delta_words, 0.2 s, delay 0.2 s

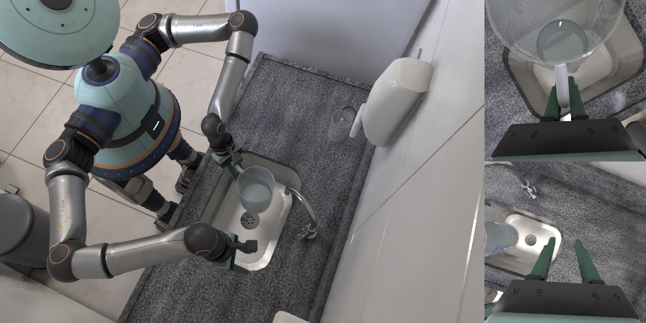R -33 942 150, 37 93 -5, -15 1 -99, 40. L -52 1053 423, 28 90 -32, -75 0 -67, 12. Camera 1282, -4 91 42, 100 4 0

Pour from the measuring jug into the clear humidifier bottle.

R right 0 L up 17 near 1 tipaway 0 close 12
